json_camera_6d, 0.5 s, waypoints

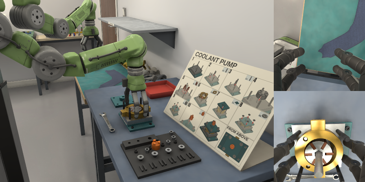R -4 72 949, 1 93 37, 35 35 -87, 90, tips 19 -54 146, 18 52 147, -18 52 147, -18 -54 147. L -276 -252 1446, 1 93 38, 86 -20 47, 55, tips 19 35 146, 18 -36 146, -18 -35 147, -18 35 146. Base. Camera 481, -1 -93 -38
{"right": {"position": [-0.004, 0.072, 0.949], "rotation": [0.937, -0.139, 0.319, 0.348, 0.346, -0.871], "gripper": 0.090, "thumb": [0.019, -0.054, 0.146], "index": [0.018, 0.052, 0.147], "middle": [-0.018, 0.052, 0.147], "ring": [-0.018, -0.054, 0.147]}, "left": {"position": [-0.276, -0.252, 1.446], "rotation": [-0.514, -0.319, 0.796, 0.858, -0.204, 0.472], "gripper": 0.055, "thumb": [0.019, 0.035, 0.146], "index": [0.018, -0.036, 0.146], "middle": [-0.018, -0.035, 0.147], "ring": [-0.018, 0.035, 0.146]}, "base": [0.000, 0.000, 0.000]}

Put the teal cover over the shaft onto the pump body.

{"right": {"position": [-0.008, 0.012, 0.931], "rotation": [0.938, -0.138, 0.319, 0.348, 0.346, -0.872], "gripper": 0.123, "thumb": [0.019, -0.070, 0.146], "index": [0.018, 0.069, 0.147], "middle": [-0.018, 0.069, 0.147], "ring": [-0.018, -0.070, 0.147]}, "left": {"position": [-0.276, -0.252, 1.447], "rotation": [-0.514, -0.319, 0.796, 0.858, -0.204, 0.472], "gripper": 0.055, "thumb": [0.019, 0.035, 0.146], "index": [0.018, -0.036, 0.146], "middle": [-0.018, -0.035, 0.147], "ring": [-0.018, 0.035, 0.146]}, "base": [0.000, 0.000, 0.000]}
